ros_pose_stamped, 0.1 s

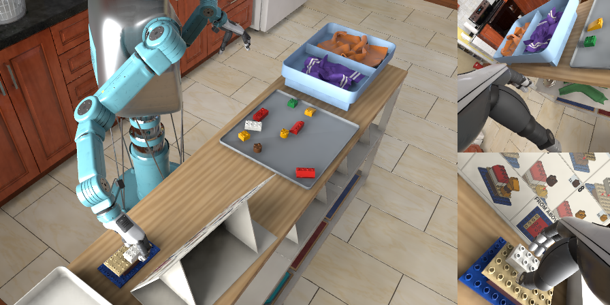R -157 -668 834, 0 -1 -100, 57 -82 0, 43, tips 15 17 124, 20 76 125, 5 75 125. L 405 65 950, 0 0 -100, -100 0 0, 96, tips 15 12 123, 21 -106 124, 4 -106 125. Base. Camera -166 -1395 1915, 26 66 -71, 94 -33 3
right_pose: {position: {x: -0.1572, y: -0.6678, z: 0.8341}, orientation: {x: 0.955, y: 0.296, z: -0.003, w: 0.003}}
right_gripper: {position: 0.0435}
right_thumb: {thumb_x: 0.0150, thumb_y: 0.0168, thumb_z: 0.1243}
right_index: {index_x: 0.0204, index_y: 0.0755, index_z: 0.1252}
right_middle: {middle_x: 0.0046, middle_y: 0.0750, middle_z: 0.1247}
left_pose: {position: {x: 0.4045, y: 0.0648, z: 0.9499}, orientation: {x: -0.707, y: 0.707, z: 0.000, w: 0.000}}
left_gripper: {position: 0.0960}
left_thumb: {thumb_x: 0.0152, thumb_y: 0.0120, thumb_z: 0.1231}
left_index: {index_x: 0.0212, index_y: -0.1057, index_z: 0.1242}
left_middle: {middle_x: 0.0041, middle_y: -0.1062, middle_z: 0.1253}
base: {forward: 0.0000, left: 0.0000, turn_left: 0.000}

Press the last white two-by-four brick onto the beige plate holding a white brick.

right_pose: {position: {x: -0.1485, y: -0.6655, z: 0.8525}, orientation: {x: 0.954, y: 0.300, z: -0.003, w: 0.003}}
right_gripper: {position: 0.0449}
right_thumb: {thumb_x: 0.0151, thumb_y: 0.0166, thumb_z: 0.1242}
right_index: {index_x: 0.0214, index_y: 0.0766, index_z: 0.1252}
right_middle: {middle_x: 0.0047, middle_y: 0.0759, middle_z: 0.1246}
left_pose: {position: {x: 0.4045, y: 0.0649, z: 0.9496}, orientation: {x: -0.707, y: 0.707, z: 0.000, w: 0.000}}
base: {forward: -0.0001, left: 0.0000, turn_left: 0.000}
